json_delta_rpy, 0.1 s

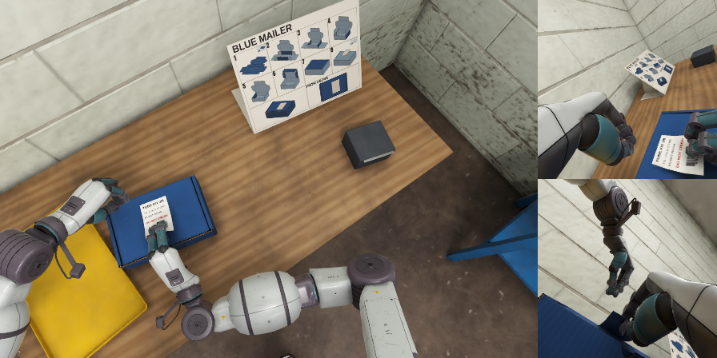R 671 44 113, 91 -1 -41, 41 0 91, 0, tips 22 51 152, 29 66 154, 6 65 154. L 769 97 182, 22 -22 -95, -65 70 -31, 0, tips 21 -54 152, 31 -65 154, 6 -61 153. Base. Camera 406 -161 978, 30 -13 -94, -41 -91 0

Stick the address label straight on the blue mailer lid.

{"left": {"position": {"x": -2.3, "y": -9.2, "z": -10.9}}}
